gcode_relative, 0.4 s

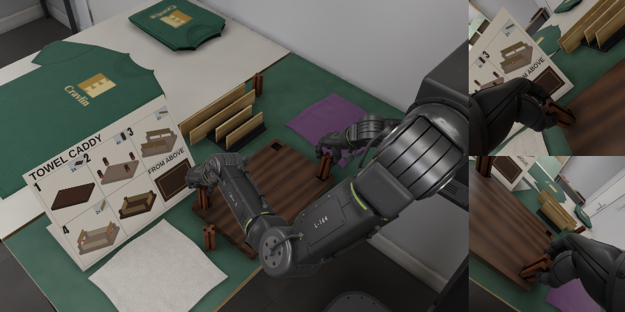R 379 -109 106, 0 0 -100, 100 1 0, 22, tips 13 21 104, 20 55 106, 6 56 105, -9 36 47, -18 35 42. L 554 211 105, 0 0 -100, -100 -1 0, 21, tips 13 -22 104, 20 -55 106, 5 -56 105, -9 -36 47, -18 -35 43. Base. Camera -56 718 1106, 47 -48 -74, -71 -70 0

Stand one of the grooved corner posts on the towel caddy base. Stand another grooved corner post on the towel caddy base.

T1 G91 G1 X4.1 Y-1.3 Z-5.0 A0.0 B2.2 C-0.5 S7.1
T2 G91 G1 X2.2 Y0.1 Z2.1 A-1.8 B-1.6 C2.3 S6.2
